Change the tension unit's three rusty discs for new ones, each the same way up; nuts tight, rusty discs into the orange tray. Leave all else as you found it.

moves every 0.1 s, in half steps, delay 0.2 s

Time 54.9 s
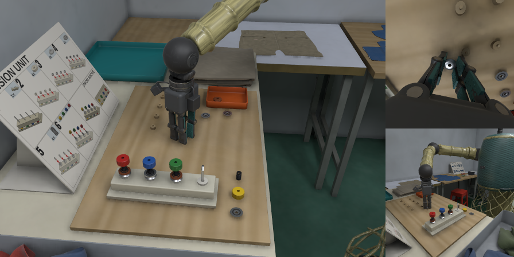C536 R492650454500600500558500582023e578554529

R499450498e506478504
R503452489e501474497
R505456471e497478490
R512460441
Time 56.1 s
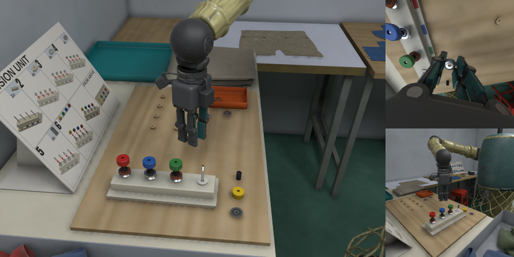C536 R499628422500600500558500581023e571540514

R514488441e486494463
R512496452e488500470
R509504463
R505510477
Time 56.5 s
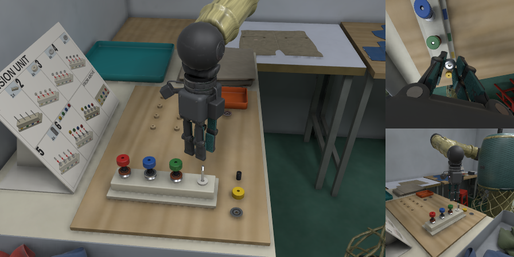C536 R503624406500600500558500582023e567538504

R503512489
R501510496
R500508500
hold
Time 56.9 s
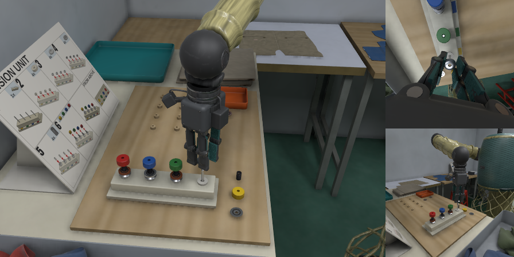C536 R505626400500600500558500582023e565539500

hold
hold
R502500499
R502502499
R501504502
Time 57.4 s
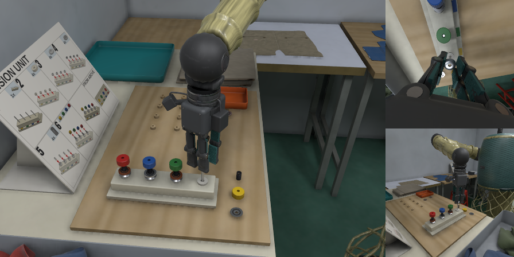C536 R504627400500600500558500582023e565539500

R500506500
R500508500
R500508500
R500508500
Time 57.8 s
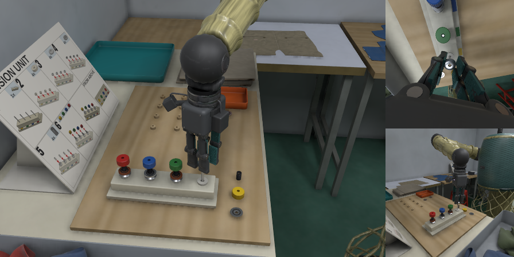C536 R505628400500600500558500582023e565540500

R500508500
hold
R499502498
hold
